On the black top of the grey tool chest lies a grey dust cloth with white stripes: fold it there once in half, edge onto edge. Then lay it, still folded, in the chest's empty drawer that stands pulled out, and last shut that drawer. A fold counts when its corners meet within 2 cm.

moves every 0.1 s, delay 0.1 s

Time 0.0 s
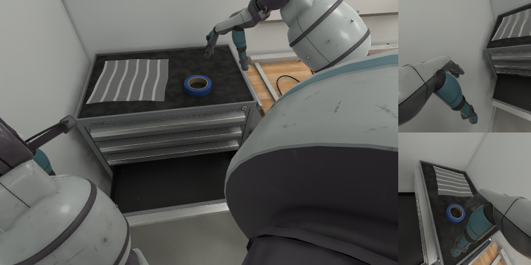C550 R522595411499600500420499560119t521487652i530630654m506630655e621594333 L413603306499600500580501440119t521513652i530370654m506370654e476643244

hold
R498501504501500501500t500503501i500497501m500496500 L503501507500499501500t500497501i500503501m500504500e496502497
R496503509501501503500t500507501i500493501m500493500 L507502517501499503500t500493501i500507501m500507500e489505492
R494506514502502504500t500510501i500490501m500490500 L509504524501498505500t500490501i500510501m500510500e482506490
R493507516502502504500t500511500i500490500m500489500 L510505526501498505500t500489500i500510500m500511500e479506490
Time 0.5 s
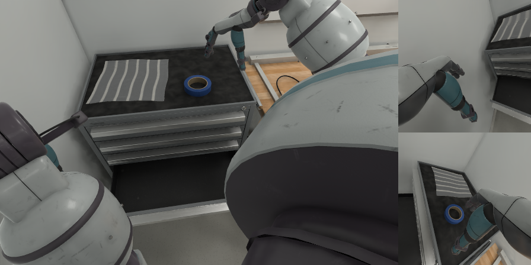C550 R520596414497600501421496561112t521492653i530624655m506625654e620594334 L415604310496600501580504440112t522508653i530376655m506375654e474644243

R492508517503502505500t500510500i500490500m500489500 L511505528501498504500t500490500i500510500m500511500e474504491
R491507519504502506500t500510500i500490500m500489500 L512504529502498505500t500490500i500510500m500511500e468501493
R490509520504502506500t500511500i500489500m500489500 L513505531502497505500t500489500i500511500m500511500e464499495
R489509522503502506500t500511500i500490500m500489500 L514507533502497505500t500489500i500510500m500511500e463496499
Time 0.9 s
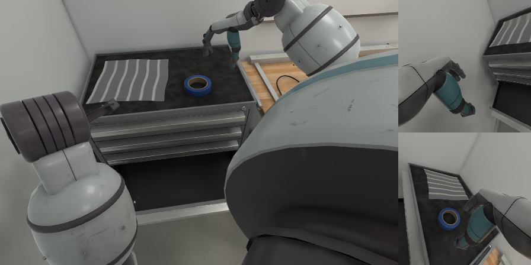C550 R517599422490599506423488563086t522504653i530611655m506611654e618596334 L420606322488599501582511444086t522496653i530389655m506389654e463645239

R487509525504502506500t500512500i500490500m500489500 L514506537502497506500t500488500i500510500m500511500e463491505
R484511527505502507500t500511500i500490500m500489500 L515507540501497506500t500489500i500510500m500511500e465487510
R480512528505502507500t500510500i500489500m500489500 L516507542501497507500t500490500i500511500m500511500e464481515
R476512530504501507500t500509500i500490500m500495500 L518507544502496507500t500491500i500510500m500505500e464476521
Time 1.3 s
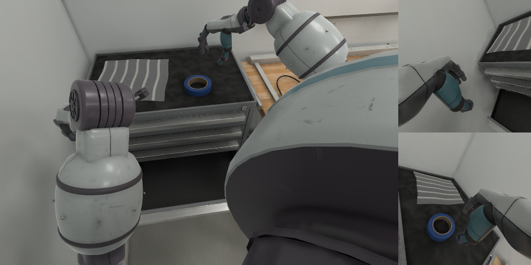C550 R510603433481598511426478564059t521518653i530598655m506597655e615598336 L425608338478598502583520448059t522482653i530402655m506403655e447641241

R470511532504500506500t500507500i500495500m500495500 L518508546502496507500t500493500i500505500m500505500e471473526
R464511533503499504500t500502500i500497500m500496500 L517508549502496507500t500498500i500503500m500504500e481471531
R458509532503497503500t500498500m500499500 L518507551502496506500t500502500m500501500e488468534
R454510530502496502500t500505499i500494499m500498499 L518508551501496506500t500495499i500506499m500502499e492465537
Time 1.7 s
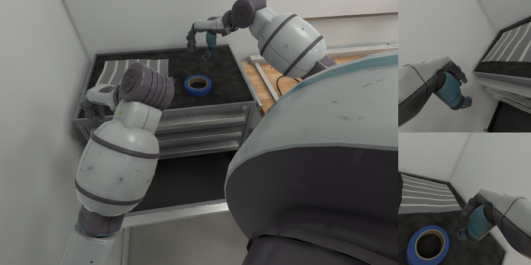C550 R497607447475596514427471562045t521525653i530590655m506590654e608597345 L432611357467594501584530455045t522475653i530410655m506410654e435630252

R456507525501495501500t500501500i500499500m500499500e475476533 L515506547501497505500t500499500i500501500m500501500e494464535
R463505520501495499500t500503500i500498500e478476529 L511504541501498503500t500497500i500502500e496466530
R468503516500496499500t500499500i500502500 L509502536t500501500i500498500e497468526
R470503513500496499500 L508502533501500500500e498470524
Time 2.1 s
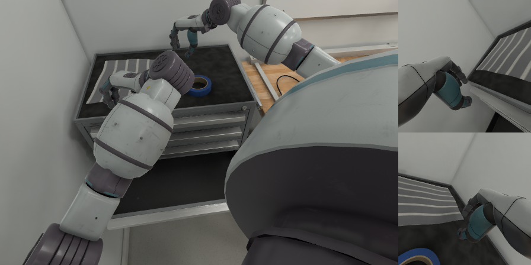C550 R479611457474596513423472557041t521527653i530588655m506589654e598587359 L437614376459591500584537459041t522473653i530412655m506411654e433615267

R469503513500495499500 L505501533501500498500e498470522
R469504513499495498500i500501500 L502500533501501497500i500499500e498470521
R468504513499495497500e453518512 L500499533502502496500e497470518
R466505513499494496500e440528509 L495500530502503493500e493472514
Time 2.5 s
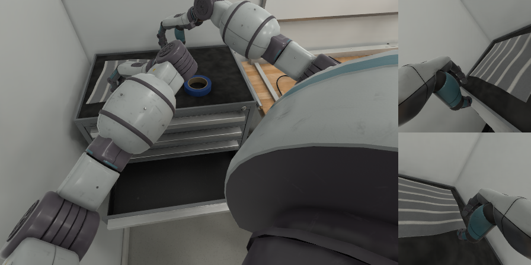C550 R467612462476597509418475552042t521526653i530589654m506589654e583587367 L439615390461592500584536460042t522474653i530411654m506411654e432602277

R462506513499493496500e430527508 L491500528502504491500e489474510
R460506513499492495500e433511510 L488501524502504489500e486478506
R460507513499492494500 L487503521502504488500e486481503
R464507512499493493500 L488505519502504488500e486484501
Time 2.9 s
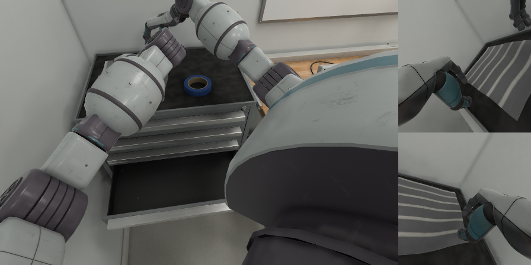C550 R451615468482598505412482543043t521526653i530589654m506589654e557595371 L436615401472596503586526457042t522474653i530411654m506411654e429590283

R468507511499493494500 L490506517502504489500e488485501
R471507509499493494500 L492506515501503489500e490485502
R473506509500493494500 L493506514501502490500e492485502
R475507508500494494500 L494507513501502491500e494488502
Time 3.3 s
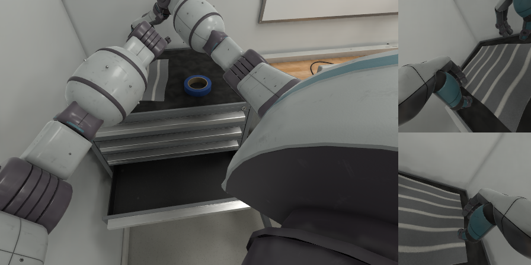C550 R438618473490600501406491533043t521526653i530589654m506589654e534589376 L431618408487599504587514454042t522474653i530411654m506411654e425583284

R477507508500494495500 L495506512501502492500e496491502
R479506507500494495500 L496505511501502492500e498492502
R481505506501495496500 L496505510501501493500e499493502
R487502503501497497500 L497503506
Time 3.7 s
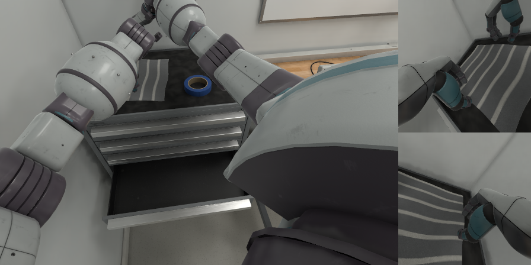C550 R429621476498600499403498525043t521526653i530589654m506589654e516579378 L429621413498600505587504452042t522474653i530411654m506411654e424578285

L499502502500501498500
R500500501
hold
hold
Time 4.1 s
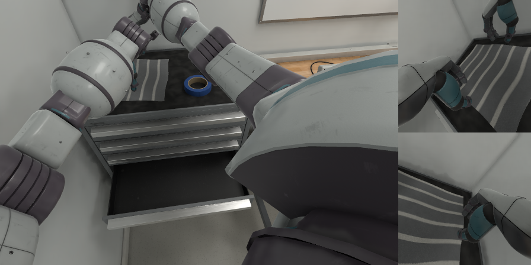C550 R427621477499600500403499523043t521526653i530589654m506589654e510575379 L429622414501600505587502451042t522474653i530411654m506411654e423577286

R500500499
hold
R500504500 L500504500e499498500
R498512500 L498511500e497496500
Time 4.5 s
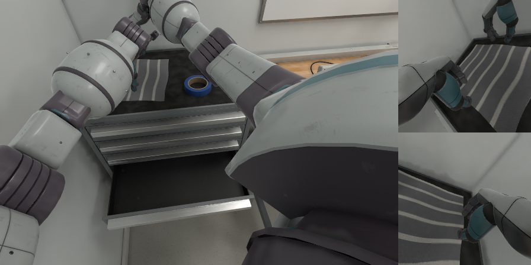C550 R427622477500600500403499523043t521526653i530589654m506589654e511575379 L429622414501600505587502451042t522474653i530411654m506411654e424577286

R497518500 L496517500e496495500
R498518500 L496517500e496497500
R499515500 L497514500500500499500e498498500
R499513499 L499512500e499499500
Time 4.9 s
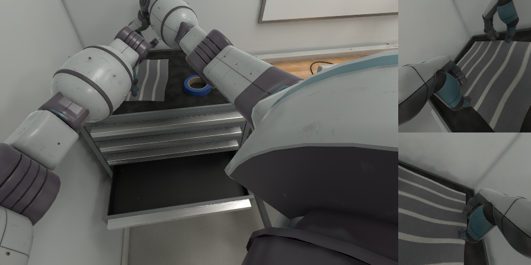C550 R426628477500600500403500523043t521526653i530589654m506589654e509576378 L428628414501600505587502451042t522474653i530411654m506411654e422576286

R500512499 L500512500e499498501
R500513500 L501512499e499498501
R500510501 L500510500e499499501
R500509500
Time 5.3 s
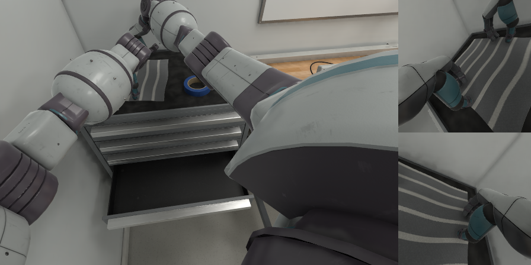C550 R425632477499600500403499523042t521526653i530588654m506589654e507577378 L427632415501600505587502451042t522473653i530411654m506411654e421575286

R500509501
Lt499501501
Rt501500501 Lt499500501i500501500
Rt501502501i500499501m500498501 Lt500492499i500506499m500502500
R500508502500500500500t501504500i500498500m500499500 Lt501482496i500513497m500506498
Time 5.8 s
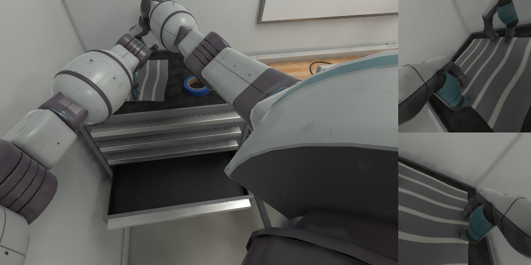C550 R425632477499600501403498523042t521526653i529588654m506589654e507578378 L427632415502600505587501451041t522472653i530411654m506411654e421574287

R500508501500500501500t502517497i500489498m500494499 L498509502t502471492i500519495m500511497
Rt503531491i500480495m500489497 L498509503500499501500t503469489i500520494m500512497
Rt504538487i500478493m500487496 Lt502478492i500515496m500510499
R497507501t504530490i500483495m500489497 Lt501488496m500506501
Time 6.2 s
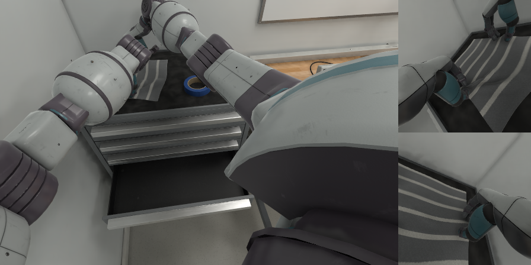C550 R426632477499600501403498523022t522538651i529578652m506583653e508579378 L427633415501600505587502451002t524447647i530429650m506421650e421575287

Rt502516494i500489497m500493499 L499505501500500500500t501485495i499512497m500505501
R500505500500500501500 L500505501500500501500t501486495
Rt502517493i499485495m500495499 L499506501t501484494i499514496m500505500
Rt502515494i499486496m500496500 Lt501486495i500514496
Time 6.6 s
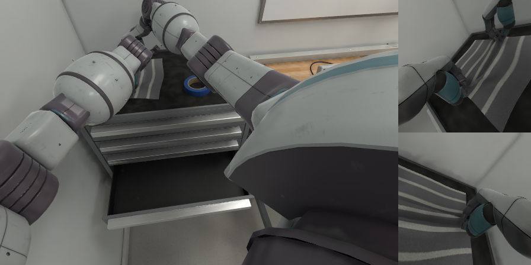C550 R426633477497600501403497523000t523554648i530572651m506571650e509580378 L427633415500600506587503451000t523447648i529428652m506428651e422575287

R499506500500499500500t502518493i500484495m500496500 L498507501500500500500t502483494i500516495m500505500
R500507501500500501500i500483495m500497500
Rt503522491i500481493m500495499 L499508502499500501500t502478490i500519492m500506498
R500508501i499480493 Li500520492
